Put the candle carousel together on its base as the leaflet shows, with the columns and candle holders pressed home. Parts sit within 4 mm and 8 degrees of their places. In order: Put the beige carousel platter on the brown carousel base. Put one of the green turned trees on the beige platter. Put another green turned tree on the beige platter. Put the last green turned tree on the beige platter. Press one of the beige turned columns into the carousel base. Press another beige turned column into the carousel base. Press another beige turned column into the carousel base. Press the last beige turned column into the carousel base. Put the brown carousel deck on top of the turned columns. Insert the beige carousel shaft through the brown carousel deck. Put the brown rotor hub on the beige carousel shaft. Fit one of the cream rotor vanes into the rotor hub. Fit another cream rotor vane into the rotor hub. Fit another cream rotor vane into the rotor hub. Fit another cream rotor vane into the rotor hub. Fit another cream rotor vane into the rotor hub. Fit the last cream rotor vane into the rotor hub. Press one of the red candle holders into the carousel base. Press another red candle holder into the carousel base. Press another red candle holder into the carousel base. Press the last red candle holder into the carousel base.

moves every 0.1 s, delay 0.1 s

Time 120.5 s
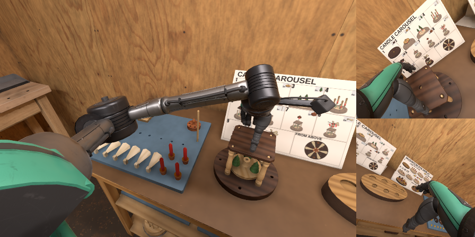C535 R635542239516597520557474578096t515488623i521606624m504606625r487607622l472604602e588539138 L553581342502600500453501412096t517513623i524393624m506393625r490459570l478461566e458554333 E536532

Lr500500498l500500495
L496498503t499489502i500505502m500506500r500500497l501500497
L491496508t500488502i500511501m500512500
L483492516t500487501i500511501
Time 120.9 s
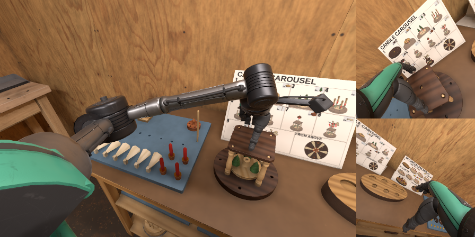C535 R635542239515597520557474578096t515488623i521606624m504606625r487607622l472604602e588539138 L551580344502600500453501412092t514506624i524399626m506399626r490460567l479461560e456554334 E536532

L475488524t501490500i500511500m500511500
L467487530t500494500i500510500m500512500e467489500
L461487536500501501500i500511500m500512500
L458491539t500499498i500510500m500512500
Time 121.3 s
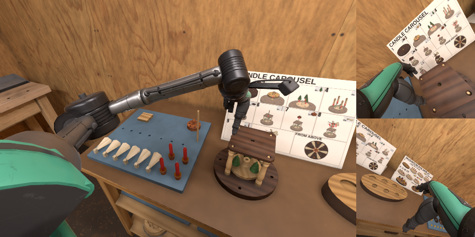C535 R635542239515597521557474578096t515488623i521606624m504606625r487607622l472604602e588539138 L538575357501600500452501412067t515496625i524414626m506414626r490460566l479461560e442550333 E536532

L458497540t500493500i500510500m500512500
L460503538500500501500t500490500i500511500m500512500
L464506534t500489500i500512500m500512500
L472507527t500491500i500513500m500511500
